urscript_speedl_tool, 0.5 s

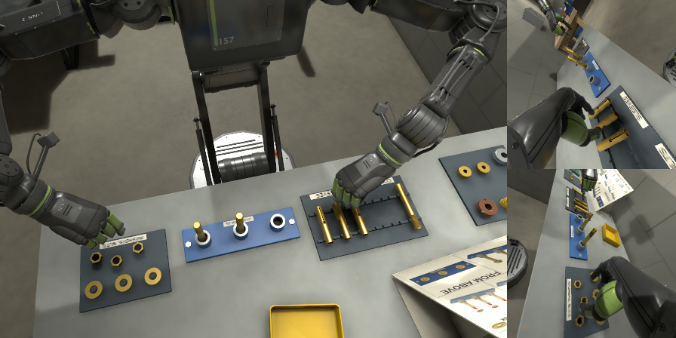R -303 663 213, 0 100 0, 96 0 -29, 34, tips 15 13 124, 15 80 126, 6 43 74, -10 40 66, -21 39 60. L 226 687 290, 8 96 -26, 96 -1 27, 14, tips 15 -26 125, 15 -67 125, 6 -43 74, -10 -40 66, -22 -39 59. Base. Camera 786, 1 88 47, 100 -1 0

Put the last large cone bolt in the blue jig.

speedl(in_tool([0.000, 0.000, 0.000, 0.00, 0.00, 0.00]), a=5) # right
rq_move(166) # right
set_thumb([0.000, 0.000, 0.000]) # right
set_index([0.000, 0.000, 0.000]) # right
set_middle([0.000, 0.000, 0.000]) # right
set_ring([0.000, 0.000, 0.000]) # right
set_little([0.000, 0.000, 0.000]) # right
speedl(in_tool([-0.036, 0.183, 0.012, 0.02, 0.68, 0.05]), a=5) # left
rq_move(216) # left
set_thumb([0.000, 0.000, 0.000]) # left
set_index([0.000, 0.000, 0.000]) # left
set_middle([0.000, 0.000, 0.000]) # left
set_ring([0.000, 0.000, 0.000]) # left
set_little([0.000, 0.000, 0.000]) # left
set_base([0.000, 0.000, 0.000])
